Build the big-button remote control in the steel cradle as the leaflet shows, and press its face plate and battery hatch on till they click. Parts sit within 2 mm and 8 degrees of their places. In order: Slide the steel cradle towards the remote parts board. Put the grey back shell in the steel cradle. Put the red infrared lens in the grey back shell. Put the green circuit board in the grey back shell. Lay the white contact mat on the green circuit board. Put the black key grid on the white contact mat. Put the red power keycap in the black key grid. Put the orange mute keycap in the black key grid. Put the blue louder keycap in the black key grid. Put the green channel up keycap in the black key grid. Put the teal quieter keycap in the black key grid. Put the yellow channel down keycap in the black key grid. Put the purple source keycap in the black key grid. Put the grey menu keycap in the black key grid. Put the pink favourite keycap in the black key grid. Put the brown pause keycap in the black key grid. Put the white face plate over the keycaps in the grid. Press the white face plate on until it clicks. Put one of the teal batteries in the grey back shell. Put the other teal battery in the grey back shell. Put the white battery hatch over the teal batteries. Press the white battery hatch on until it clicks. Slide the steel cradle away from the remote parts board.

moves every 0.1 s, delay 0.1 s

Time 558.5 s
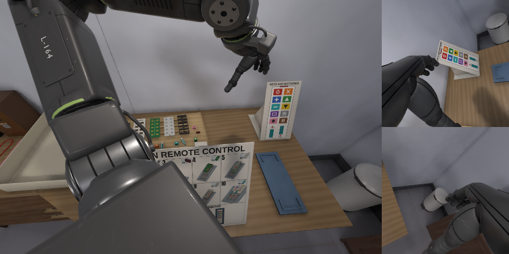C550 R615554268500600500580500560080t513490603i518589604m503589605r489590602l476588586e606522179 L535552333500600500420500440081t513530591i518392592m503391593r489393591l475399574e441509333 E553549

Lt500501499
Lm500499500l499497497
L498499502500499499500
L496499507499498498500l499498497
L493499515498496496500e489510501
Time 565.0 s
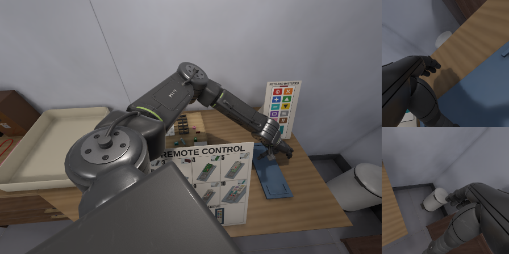C550 R615554268500600500580500560080t513490603i518589604m503589605r489590602l476588586e605521178 L586639329500600500400500493081t513523596i518398596m504397598r489397594l476401576e498563348 E553549

L481506513
L479508514
L483511511
L490513506
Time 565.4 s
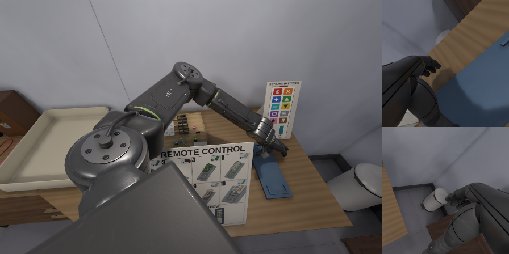C550 R615554268500600500580500560080t513490603i518589604m503589605r489590602l476588586e605521178 L582640332501600500400501493081t513523596i518398596m504397598r489397594l476401576e494563349 E553549

L495515502500500501500
L498514501
L499510500
hold
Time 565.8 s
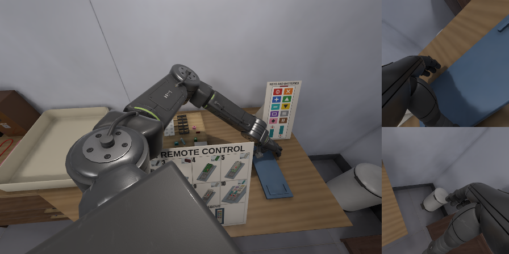C550 R615554268500600500580500560080t513490603i518589604m503589605r489590602l476588586e605521178 L579645334500600500400500493081t513523596i518398596m504397598r489397594l476401576e492565349 E553549

hold
Lt500498502i500502502m500504502r500502502l500501502
L499500499t500492505i500507505m500509506r500508505l501506506
Lt500490507i500509506m500508505
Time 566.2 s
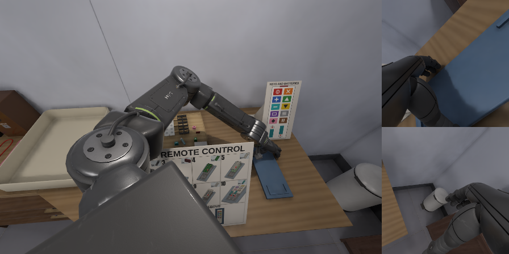C550 R615554268500600500580500560080t513490603i518589604m503589605r489590602l476588586e605521178 L580646334500600500400500493081t513523596i518398596m504398598r489397594l476401576e493566349 E553549

Lt500493503i500504501m500502500r500506504l500506504
Lt500486504i500505501m500503499r500503502l500503502
hold
Lt500481505i500511505m500508504r500505503l500503502
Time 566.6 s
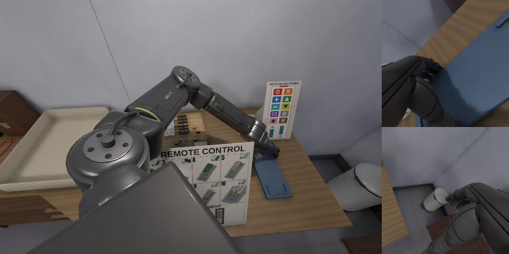C550 R615554268500600500580500560080t513490603i518589604m503589605r489590602l476588586e605521179 L579646334500600500400500493081t513516600i518405600m504404601r490405599l477409584e493566349 E553549

Lt500480505i500512505r500507503l499502502
Lt500479505i500513505m500507503r500504501
Lt501477505r500504501
Lt501476505
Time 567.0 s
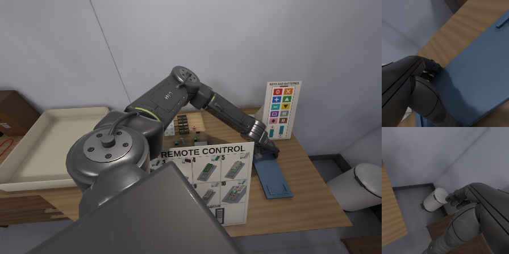C550 R615554268500600500580500560080t513490603i518589604m503589605r489590602l476588586e605521179 L580646334500600500400500493081t512515601i518407602m504407603r489407601l476413586e493566349 E553549

Lt501474505i499513504m500506501r500503501
Lt501473504i499514504m500507501
Lt501472504i499515504r500504501
Lt501471504i500516504m500508501
L500501500t500471504i500518505
L495501499
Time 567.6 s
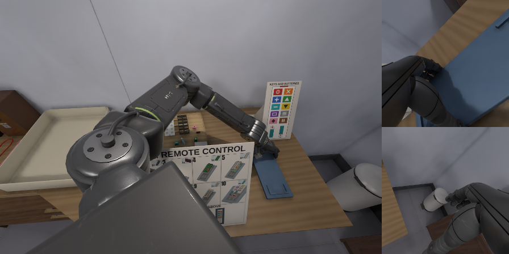C550 R615554268500600500580500560080t513490603i518589604m503589605r489590602l476588586e606521179 L579646334500600500400500493081t513514602i518406601m504406603r489406600l476413586e493566349 E553549

L489501499
L480501499t500472504
L473501498t500475503m500510502e478499505
L467501499t500477503i500522506m500512502r501508502e473498506
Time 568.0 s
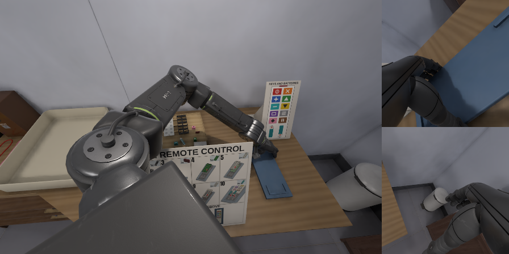C550 R615554268500600500580500560080t513490603i518589604m503589605r489590602l476588586e604521178 L576646334499600500400499493081t513511603i517402600m503403602r489404599l476413586e490566349 E553549

L464501500t498487502i500516505m501509502r501506502
L463501504t494493501i501514505m502507502r502505502
L465501509t491492501i502519506m502509502
L470501517t492482502i501526507m502513502r502507502
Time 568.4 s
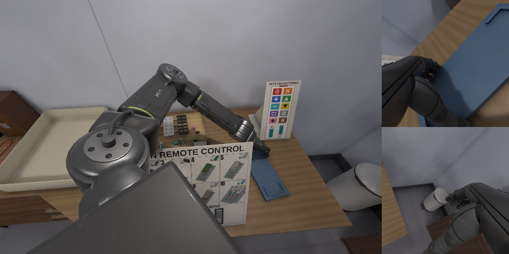C550 R614554268500600500580500560080t513490603i518589604m503589605r489590602l476588586e604521178 L568646334500600500400500492081t516510603i517400599m503402602r489404600l476413586e482565351 E553549

L475501524t494472502i500532508m501516502r501508502
L479501531i500533508r500507502
L481502536t491471502r500505502
L483504539t489471502e495486502
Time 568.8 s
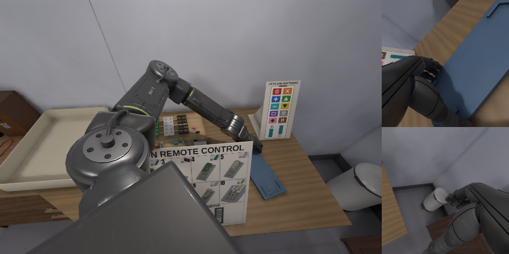C549 R615554268500600500580500560080t513490603i518589604m503589605r489590602l476588586e605521180 L562644342502600500400502493081t518508603i520408602m505405602r491409601l476413586e474562354 E553549

L486508541t496469501i498517504m499512503r499503501e504484502
L490510543t497474502i495513504m499511504r499505501l500502501e505488501
L490510548t495484502i490509503m498507503r499504501e504492501
L489512549t493491502m499507502l500504502e499500500
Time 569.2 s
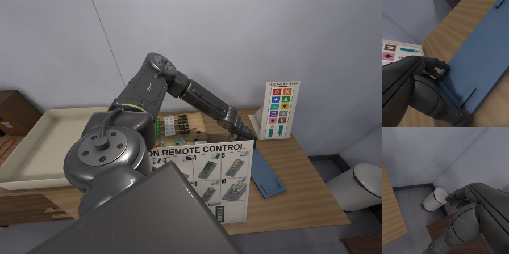C549 R615554269500600501580500560080t513490603i518589604m503589605r489590602l476588586e606522182 L560643352502600500400502494075t523498605i524409604m505413604r490413602l476414587e475559356 E553549

L491512544t491495501m498507501l501505503e501507500
L491509539t497520497i497500500m498497501r500496499l500498499e499508499
L495504534t499522496i497495498m499491499r500494499l500494497e501510499
L493503530t494522494e499510499
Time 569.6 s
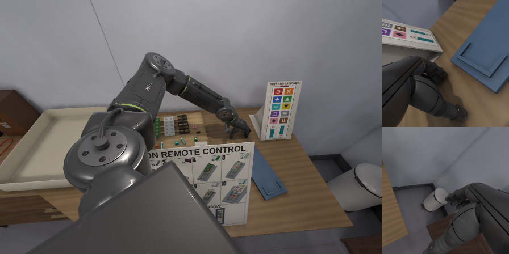C550 R615554268500600500580500560080t513490603i518589604m503589605r489590602l476588586e605521179 L557645363500600500400500493070t516499606i518416606m504416606r489413602l477416588e474558353 E553549

L494502523500500500500t497512496e499508499
L496501515t499503499m499498500e500506499
Lt500499501
Lt501497501m499501501
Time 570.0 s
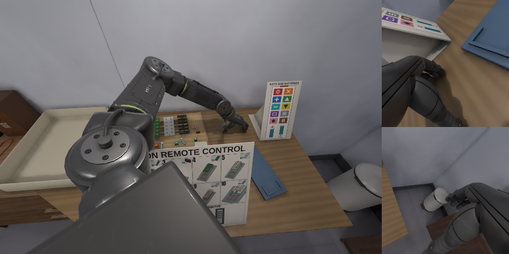C550 R615554268500600500580500560080t513490603i518589604m503589605r489590602l476588586e605521179 L556646370500600500400500493081t512514602i517410603m504407604r489409602l476411585e473561353 E553549

hold
Lm499502501
hold
L499499500m499503501
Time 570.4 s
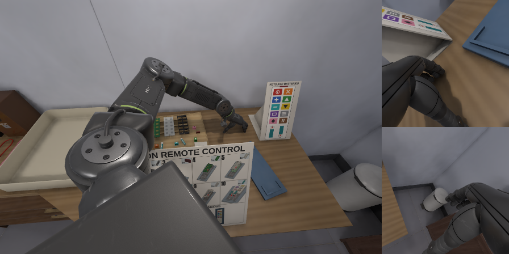C550 R615554268500600500580500560080t513490603i518589604m503589605r489590602l476588586e605522179 L556646371501600500400501493081t513511603i517410603m504407604r489409602l476411585e473561353 E553549

L499492500
L500484499m499504501
L502475492501498500500m500502500
L504472483501495500500m500500499
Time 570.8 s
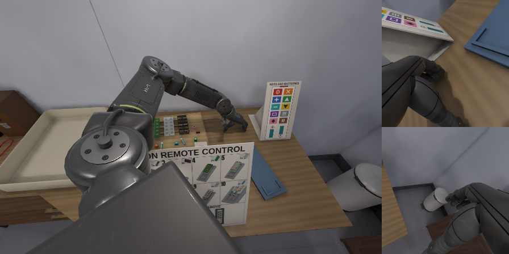C550 R615554268500600500580500560080t513490603i518589604m503589605r489590602l476588586e605521178 L555644370500600500400500493081t513512603i517410603m503410605r489409602l476411585e472560352 E553549

L508478468500491501500e498484501
L512486455500488501500m500499500
L515493446499485500500
L516496445500484499500
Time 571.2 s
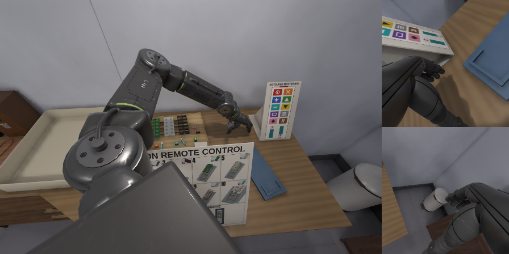C550 R615554268500600500580500560080t513490603i518589604m503589605r489590602l476588586e605522178 L558638359499600500402499482081t513512603i517410603m503410605r489409602l476411585e471556353 E553549

L515496453500485498500
L512497463501488498500
L507498477
L503499487
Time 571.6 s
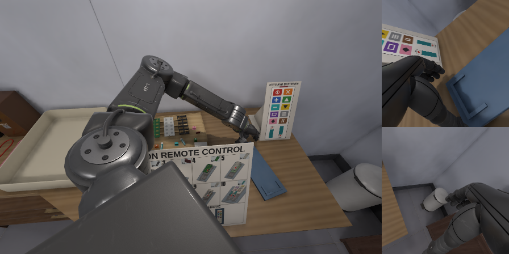C550 R615554268500600500580500560080t513490603i518589604m503589605r489590602l476588586e605522178 L562637347500600500405500470081t513512603i517410603m503410605r490409602l476411585e473560353 E553549

hold
hold
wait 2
Lm500501500
Li499500500m500513500r500506501l500501501
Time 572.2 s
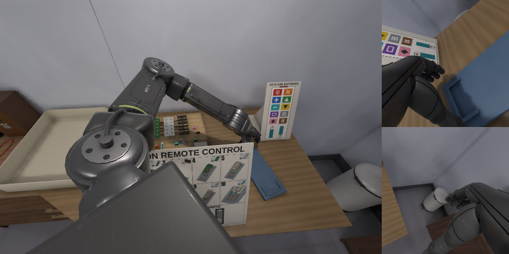C550 R615554268500600500580500560080t513490603i518589604m503589605r489590602l476588586e605522178 L563637345500600501405500468081t513512603i517410603m503410605r489409602l476411585e474561353 E553549

Lt500499500i497501500m501540488r500533497l501518506
Lt500499501i496501501m502550468r501554476l504544499
Lm502537461r502548460l506553476
Lm501516470r502524458l505536460
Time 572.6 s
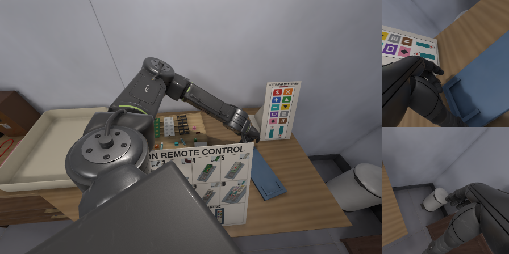C550 R615554268500600500580500560080t513490603i518589604m503589605r489590602l476588586e605522178 L563637345500600501405500468065t513511603i514410604m504456585r491454590l479443590e474561353 E553549

Lm501503486r500505476l502514468
Li499500500m500501495r500500490l500501484
Lr500499497
Lr501500498l500499498
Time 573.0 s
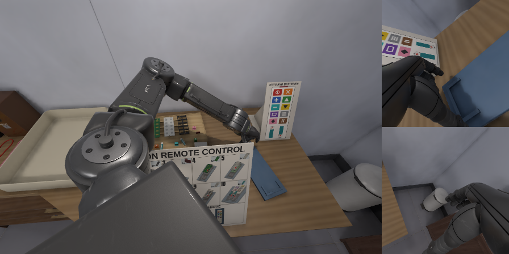C550 R615554268500600500580500560080t513490603i518589604m503589605r489590602l476588586e605522178 L563637345500600501405500468061t513511603i513411604m505463563r491467557l482468552e474561353 E553549

Lt500493501i500503501
L500501499t500487501i500508501
L500502499t500485501i500511501
L499504499499500500500t500487500i500512500
L499504499t500487500i500513500
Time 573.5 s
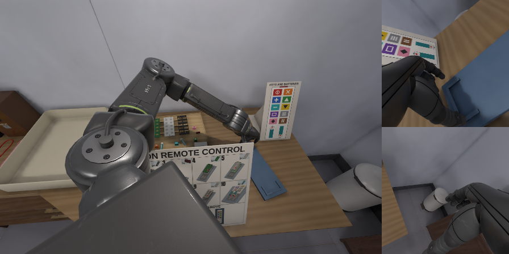C550 R615554268500600500580500560080t513490603i518589604m503589605r489590602l476588586e605522178 L563638345500600501405500468043t513497604i513421605m505464563r492466555l482467551e474561353 E553549

L499505499t500486500i500514500
L499505499t500492500i500513500
L499505500i500505500
L499505500t500499500i500504500
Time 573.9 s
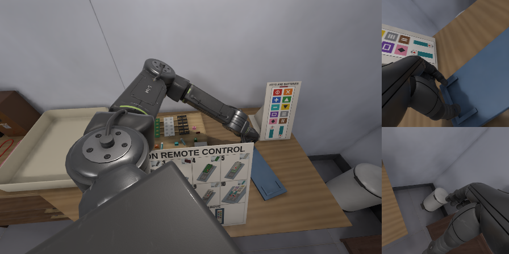C550 R615554268500600500580500560080t513490603i518589604m503589605r489590602l476588586e605522178 L563640345500600500405500468021t513484604i513437605m505464563r492466555l482467551e474562352 E553549

L499506499t500498500i500503500
L500507499t500501500i500501500
L500508499t500491498i501509498m500500499r500500499l500500499
L499509500t500498500i500501500m500499500r499500500
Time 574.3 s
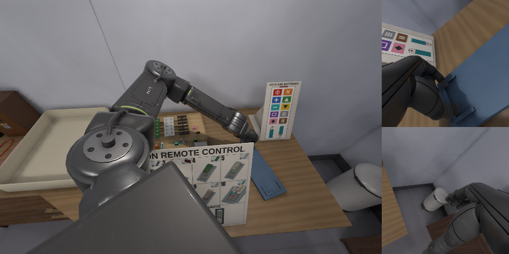C550 R615554268500600500580500560080t513490603i518589604m503589605r489590602l476588586e605522178 L563642345500600500405500468019t513483604i513439605m505464562r492467555l482467550e475563352 E553549

L498507502t500492499i500507499m500500499
L497504504t501484496i502515496m500500498r500499498l501500498
L497501508500501500500t500502501i500498501m500500501r500500501l501500500
L496501512m500500501r500500501
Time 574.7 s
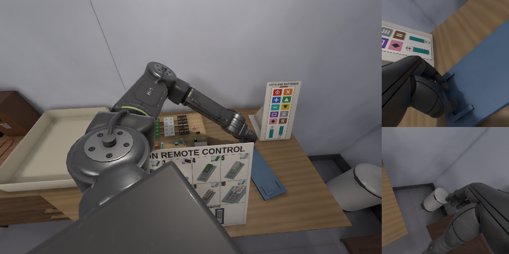C550 R615554268500600500580500560080t513490603i518589604m503589605r489590602l476588586e605522179 L562644346500600500405500468002t513471602i514451603m505464561r492466554l482467549e475564352 E553549

L495500516500502500500t498513503l500500501
L493501520500503500500t497511501i498492501e499491502
L492502525501503500500t495510501i498491501e499490502
L491502528501503500500t493509500i496490501e500490502
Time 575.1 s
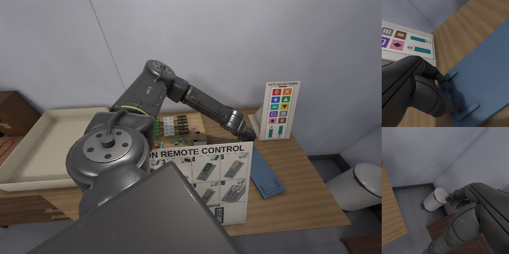C549 R615554268500600500580500560080t513490603i518589604m503589605r489590602l476588586e605522180 L562643349501600499404500471012t517479605i515446604m505464562r491466555l482467550e474563354 E553549

L490503530501503501500t492507500e498492501
L491502527501503501500t491506500i496491501e500492501
L492502524t491506500i496491501e499495500
L493502520501502500500t490505500i496491501e499496500
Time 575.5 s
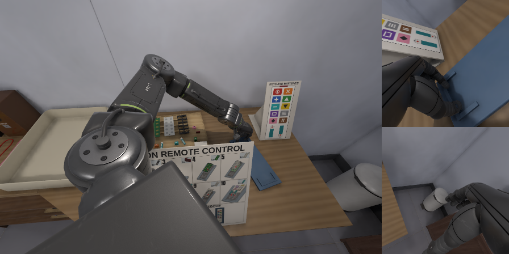C549 R615554268500600500580500560080t513490603i518589604m503589605r489590602l476588586e605521179 L560642356500600499403500475017t517482605i513441605m505464562r491466555l482467550e474559353 E553549

L495502515t489505500e500497500
hold
Lt488504499
hold
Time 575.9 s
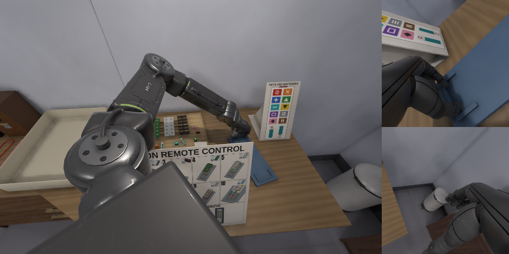C549 R615554268500600500580500560080t513490603i518589604m503589605r489590602l476588586e605522179 L559643360501600499403500476019t516483605i512439606m505464562r491466555l482467550e473559354 E553549

Lt487503499i498495500
hold
L496502506t492501500i499500500
L495502510t496494499i501507499m500500499r500500499
L494503515t497489498i502513497m500500497r500500497l500500498
L492503522501501501500t497486497i502516496l501500498
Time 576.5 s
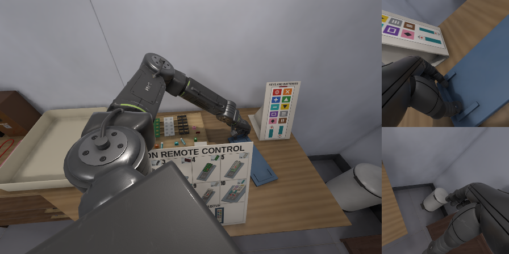C549 R615554268500600500580500560080t513490603i518589604m503589605r489590602l476588586e605522180 L559643360501600499403501476017t517481604i513440606m505464562r491466555l482467550e473559354 E553549

L490503528t496490498i500511497m500500497
L488503533t495498499i499503499m500500497r500500498l501500498e498499500
L487503535t495504501i498497501r500500498e497502500
L487502535t495506502i498494502m500500497r500500498l500500498
